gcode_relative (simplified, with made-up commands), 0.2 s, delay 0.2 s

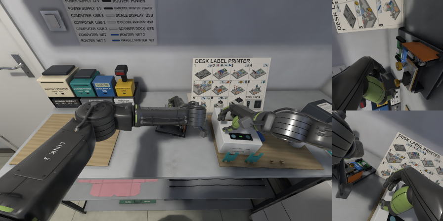R 462 -231 971, 23 26 -94, 96 8 26, 29, tips 15 25 125, 23 69 125, 6 69 125, -10 40 66, -22 39 59. L 572 -9 927, 31 72 -62, -92 40 1, 15, tips 15 -26 124, 16 -67 125, 6 -43 74, -9 -40 66, -21 -39 60. Base. Head 0 43. Camera 105 -3 1383, 72 0 -69, 0 -100 0

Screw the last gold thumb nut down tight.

T2 G91 G1 X-0.1 Y-0.1 Z-5.6 A0.0 B0.0 C0.0 S14.9
